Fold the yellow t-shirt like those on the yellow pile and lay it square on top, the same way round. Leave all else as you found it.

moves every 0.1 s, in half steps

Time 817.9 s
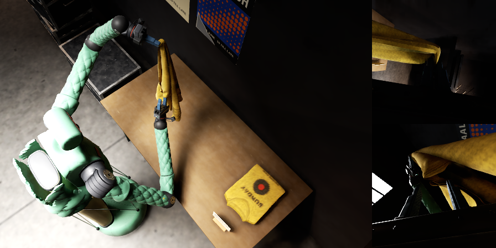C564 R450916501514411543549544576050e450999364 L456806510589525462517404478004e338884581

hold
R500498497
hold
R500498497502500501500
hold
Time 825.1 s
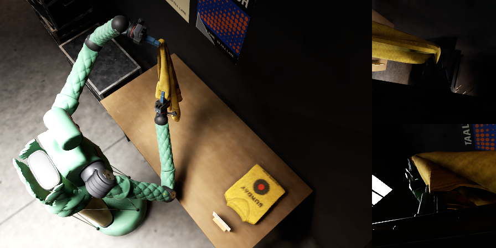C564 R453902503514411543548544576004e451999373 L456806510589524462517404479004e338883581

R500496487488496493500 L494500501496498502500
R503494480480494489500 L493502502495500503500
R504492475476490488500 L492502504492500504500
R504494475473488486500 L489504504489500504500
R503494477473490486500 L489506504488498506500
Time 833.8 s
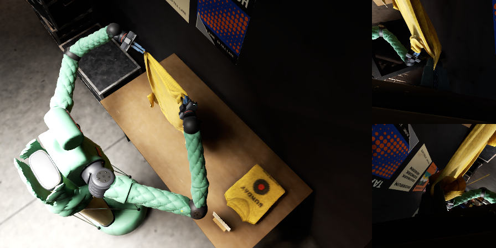C564 R488867471485530594443575467004e501943335 L429859544582525448557450565004e289925593

B525500500
B528500500
B530500500
L494494495 B529500500
B526500500
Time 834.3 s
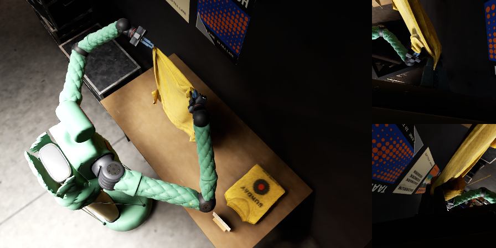C564 R501868481485531594443575467004e513943344 L442860554581525448557450565004e300925602

B522500499
B517500499
B510500500
hold
hold
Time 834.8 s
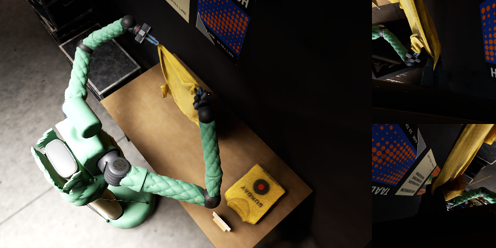C564 R506868485485531594443575467004e518942348 L448860558581525448557450565004e306924607

hold
hold
hold
R502500501 L502500501
hold
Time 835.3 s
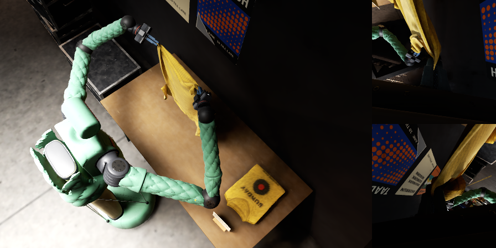C564 R506868485485531594443575467004e518943348 L447859558581525448557450565004e306925607

hold
hold
hold
hold
hold
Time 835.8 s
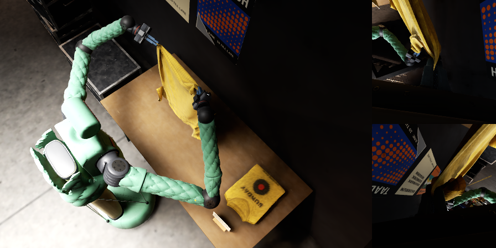C564 R506868485485530594443575467004e518943348 L447859557581525448557450565004e306925607

hold
hold
hold
hold
hold
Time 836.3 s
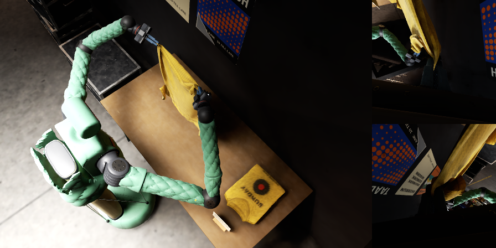C564 R506868485485531594443575467004e518943348 L447859558581525448557450565004e306925607

hold
hold
hold
hold
hold
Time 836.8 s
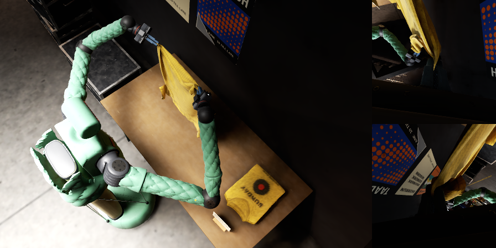C564 R506868485485531594443575467004e518943348 L447859558581525448557450565004e306925607

hold
hold
hold
hold
hold
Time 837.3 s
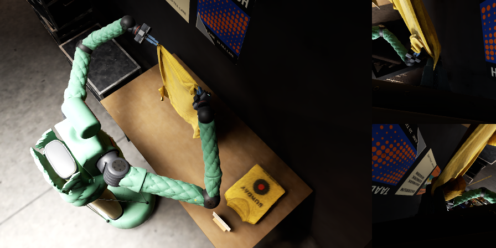C564 R506868485485530594443575467004e518943348 L447859558581525448557450565004e306925607

hold
hold
hold
hold
hold
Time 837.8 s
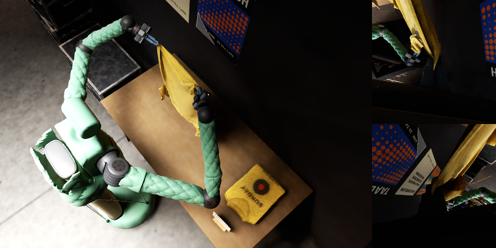C564 R506868485485530594443575467004e518943348 L447859558581525448557450565004e306925607

hold
hold
hold
hold
hold
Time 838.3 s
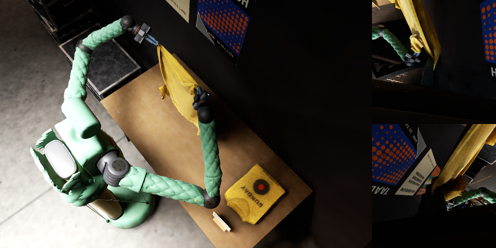C564 R506868485485531594443575467004e518943348 L447859558581525448557450565004e306925607

hold
hold
hold
hold
hold
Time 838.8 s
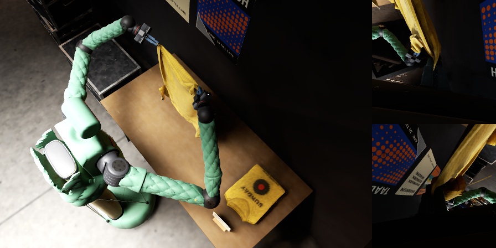C564 R506868485485530594443575467004e518943348 L447859558581525448557450565004e306925607

hold
hold
hold
hold
hold
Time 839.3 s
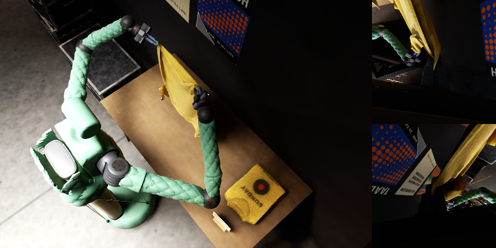C564 R506868485485530594443575467004e518943348 L447859558581525448557450565004e306925607

hold
hold
hold
hold
hold
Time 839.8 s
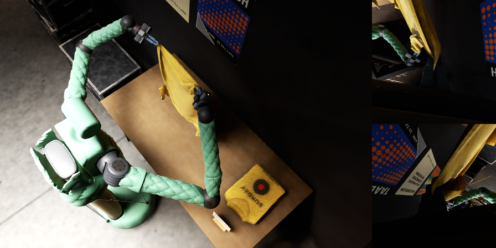C564 R506868485485530594443575467004e518943348 L447859558581525448557450565004e306925607

hold
hold
hold
R511498496498500503500 L502496481501502498500
R525502494495500506500 L505498461501504498500
R542506495491502511500 L511496437501506498500
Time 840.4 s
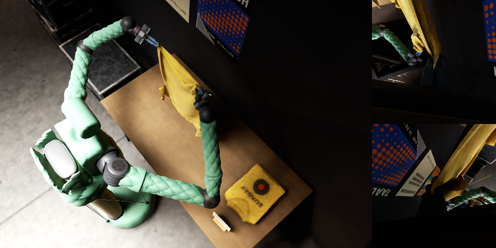C564 R509868485485532594442573465004e518942348 L448859554581525447558449564004e308925607

R552508495490502513500 L513494423502508497500
R556506494489502514500 L513496416502508497500
R557508492489502514500 L512500417502508497500
R556510494489502514500 L509500418502510497500
R555512495489502514500 L508498417501510496500
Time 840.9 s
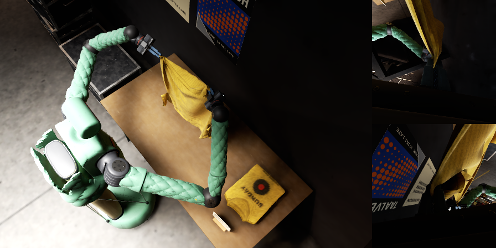C564 R524871484481539590432562460004e519941349 L452860534577524441561446558004e319924607

R555510495488502516500 L509498418501510496500
R552506495489502514500 L511500422502510497500e558498495
R551504494487502513500 L514500422502508497500
R546506493487502513500 L513498419502508497500
R541508494490502513500 L514498422502508497500
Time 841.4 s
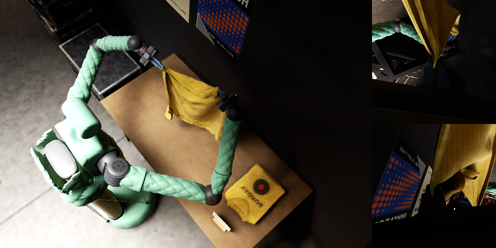C564 R539874483477546586424547455004e520938352 L456860512573523436564443552004e333922606

R535508495490502513500 L515496423501508496500
R532506495490502513500 L515498423501508496500
R531508494488502511500 L514502424502508497500
R528508494490500510500 L517502421501510498500
R526506493491500505500 L519500421499510502500
